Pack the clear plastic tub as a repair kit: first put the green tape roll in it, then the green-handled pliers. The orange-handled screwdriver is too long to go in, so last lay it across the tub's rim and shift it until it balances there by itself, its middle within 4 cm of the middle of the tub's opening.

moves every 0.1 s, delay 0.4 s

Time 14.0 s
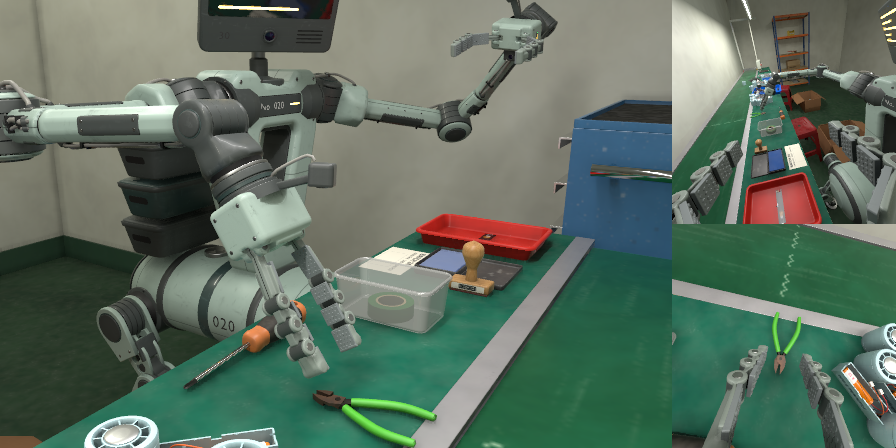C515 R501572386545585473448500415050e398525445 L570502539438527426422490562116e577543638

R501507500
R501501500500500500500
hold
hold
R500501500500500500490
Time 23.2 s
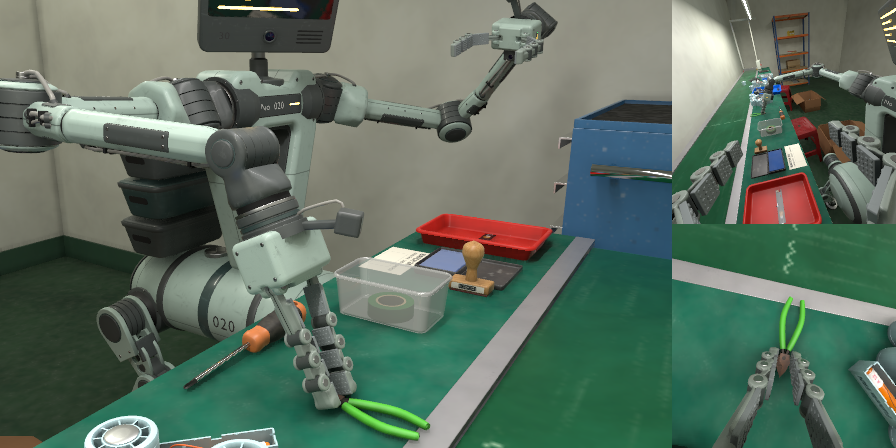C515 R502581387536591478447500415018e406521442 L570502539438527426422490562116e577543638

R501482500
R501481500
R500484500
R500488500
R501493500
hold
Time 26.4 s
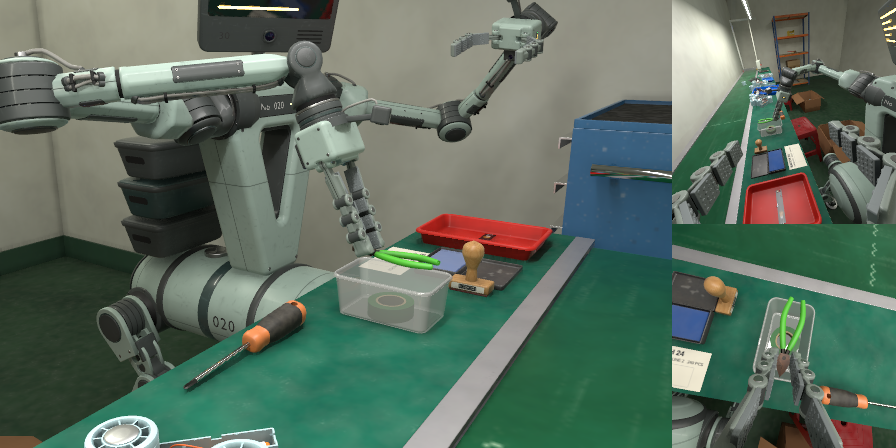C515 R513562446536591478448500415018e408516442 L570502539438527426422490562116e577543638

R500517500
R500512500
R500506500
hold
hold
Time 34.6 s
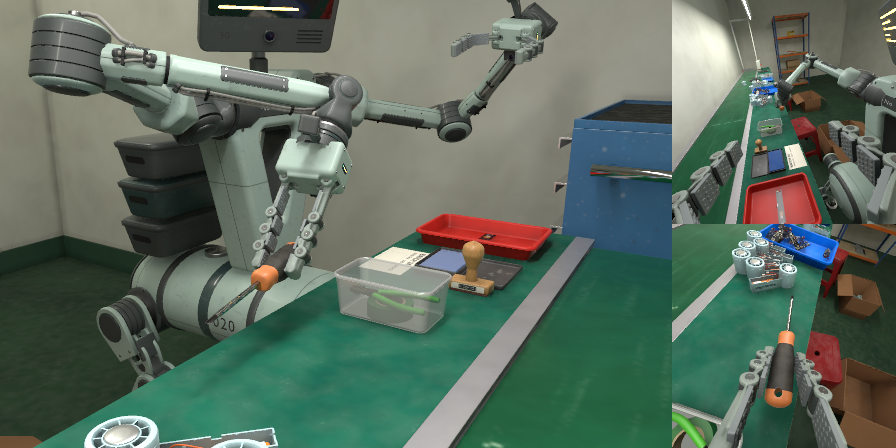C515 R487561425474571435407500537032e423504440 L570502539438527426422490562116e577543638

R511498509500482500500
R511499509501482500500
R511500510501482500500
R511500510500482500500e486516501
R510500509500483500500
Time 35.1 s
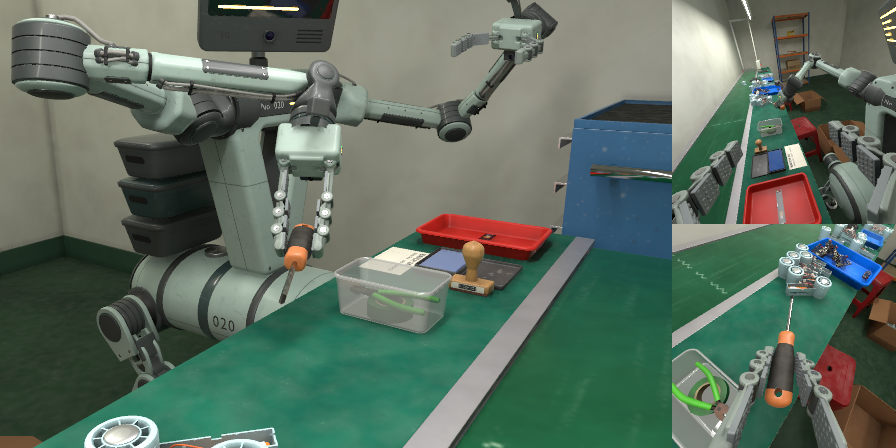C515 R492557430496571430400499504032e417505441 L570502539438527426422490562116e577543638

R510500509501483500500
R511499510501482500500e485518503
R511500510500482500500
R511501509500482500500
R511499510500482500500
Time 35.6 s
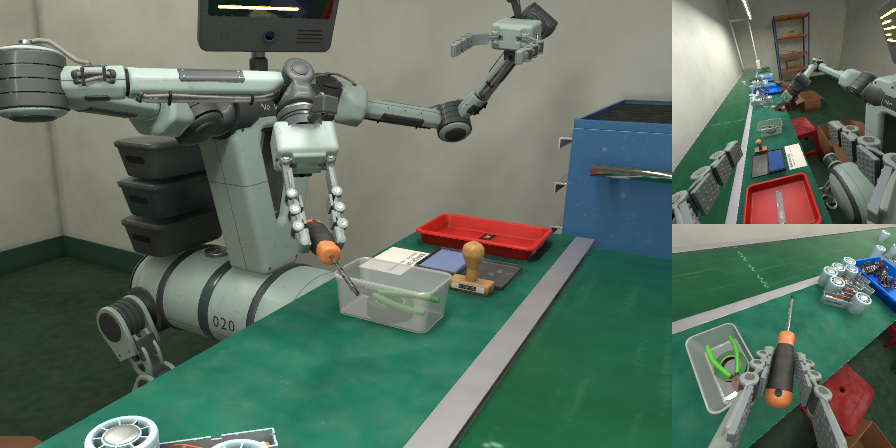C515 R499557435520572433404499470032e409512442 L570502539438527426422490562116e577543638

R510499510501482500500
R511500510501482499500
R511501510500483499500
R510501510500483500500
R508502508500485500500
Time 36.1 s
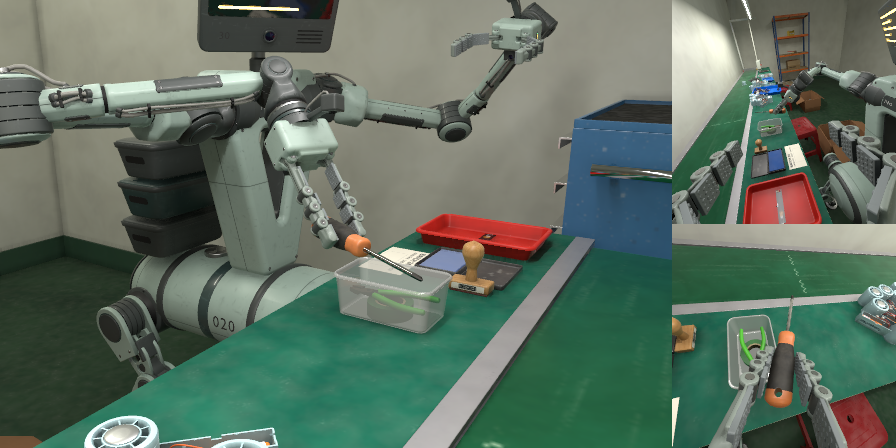C515 R505557441541572445421499439032e401520444 L570502539438527426422490562116e577543638

R506503506501489500500
R504503504501493500500
R502504503500496500500
hold
R500501500500499499500
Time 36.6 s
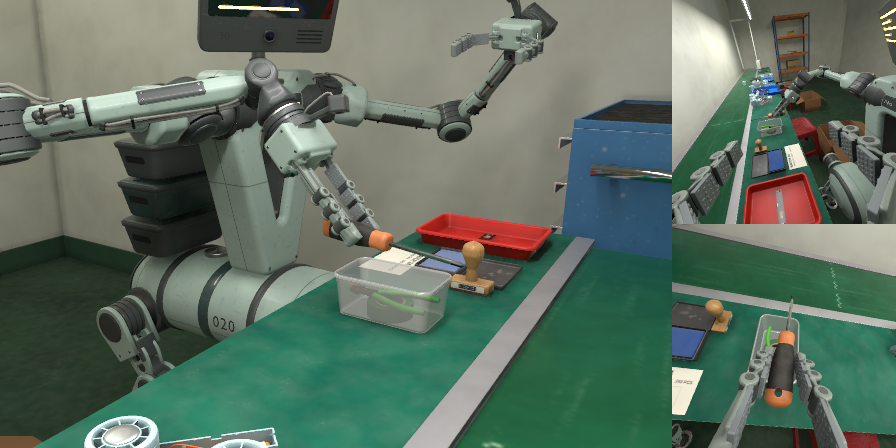C515 R510558446556573461443500418032e395526447 L570502539438527426422490562116e577543638

hold
R500500500500500500500
R500501500
R500509500500501500500
R500517501500502500500
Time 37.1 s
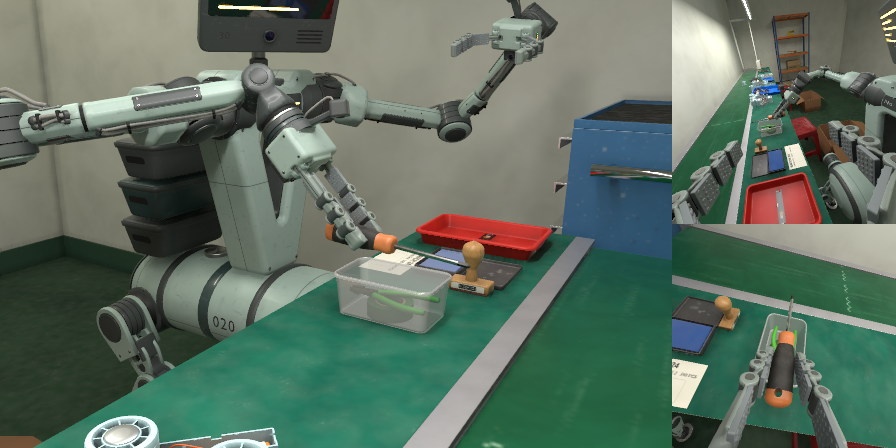C515 R511559447559573464448500415032e394528448 L570502539438527426422490562116e577543638

R500517501
R500512500
R500506500
hold
R500500500
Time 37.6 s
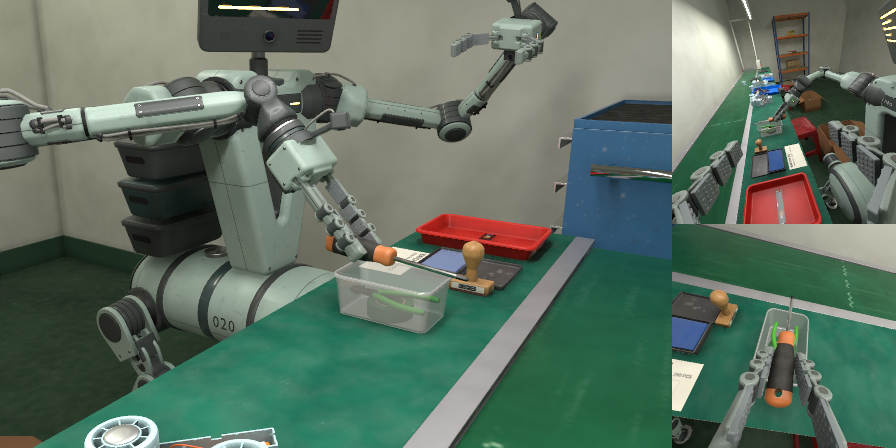C515 R511564447558573463446500416032e394528447 L570502539438527426422490562116e577543638

hold
R500500500500500500524
hold
hold
hold
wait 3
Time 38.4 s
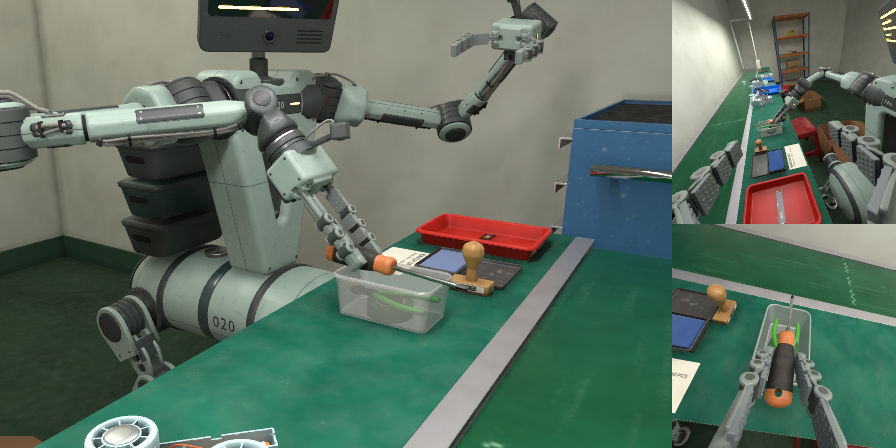C515 R511567447558573463446500416032e393529448 L570502539438527426422490562116e577543638

hold
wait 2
R498487501
R496473502
R494465504
R492462505
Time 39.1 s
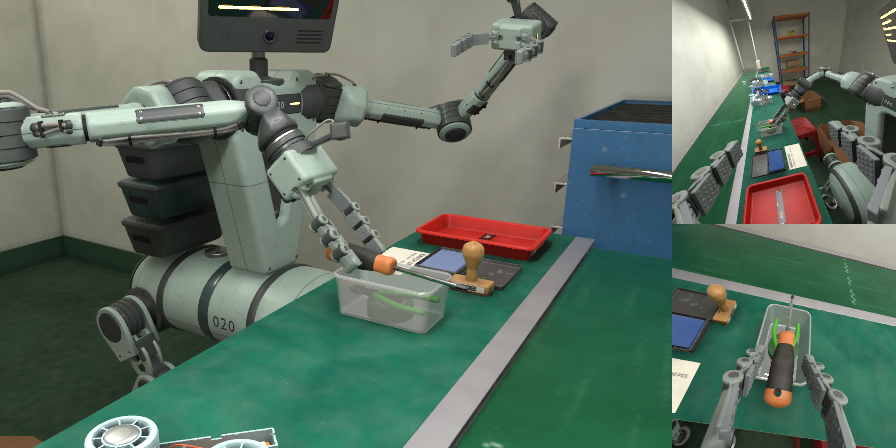C515 R511567447558573463446500416056e394528448 L570502539438527426422490562116e577543638

R490461507
R488461508
R488466508
R489473507
R492481504
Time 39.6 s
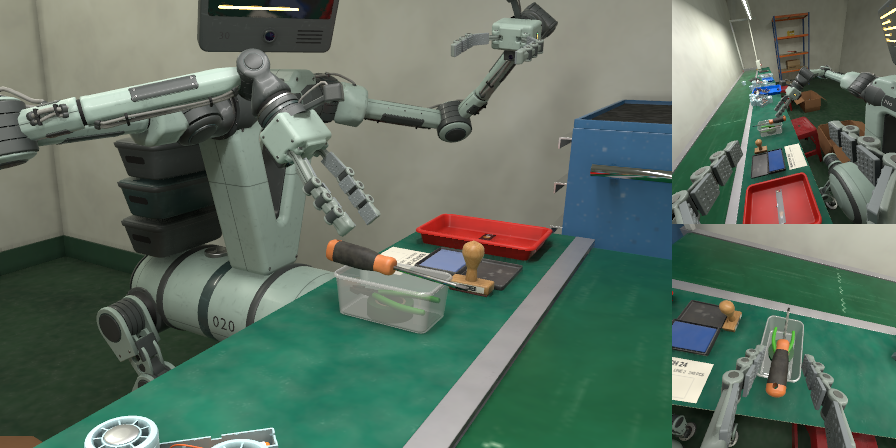C515 R508552449558573463446500416056e393528448 L570502539438527426422490562116e577543638

R495487503
hold
hold
R500500500
R500500500
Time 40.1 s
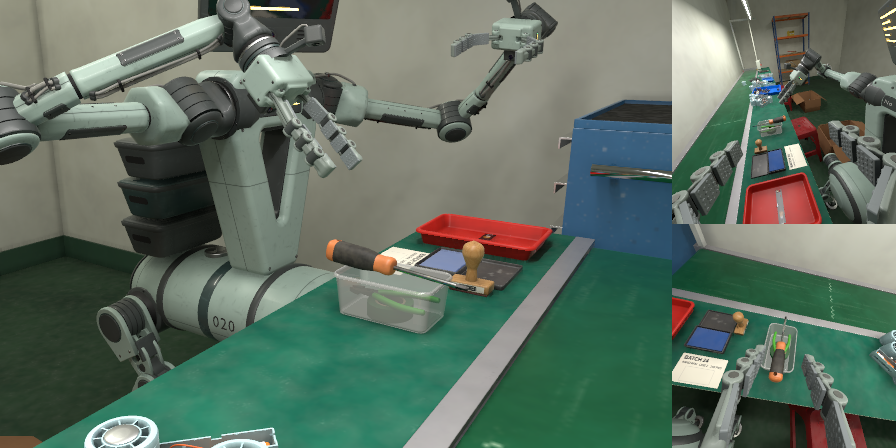C515 R502535452558573463446500416056e394525447 L570502539438527426422490562116e577543638

hold
hold
hold
hold
hold
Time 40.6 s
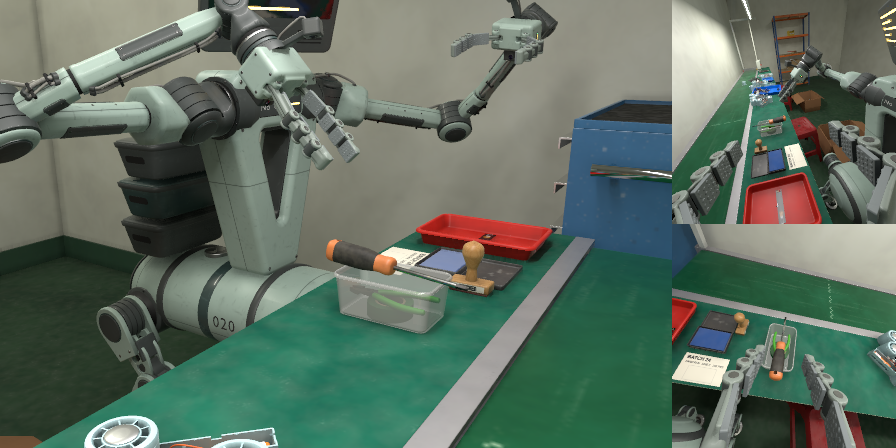C515 R502533453558573463446500416056e394525447 L570502539438527426422490562116e577543638

hold
hold
hold
hold
hold
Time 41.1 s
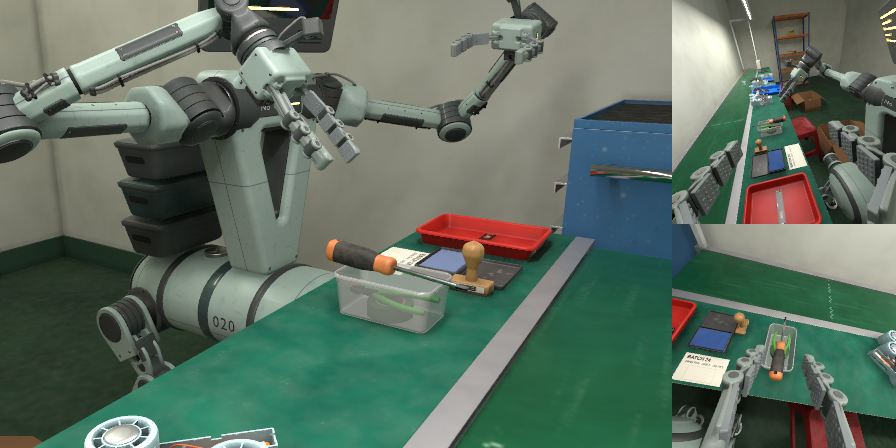C515 R502534453558573463446500416056e394525447 L570502539438527426422490562116e577543638

done
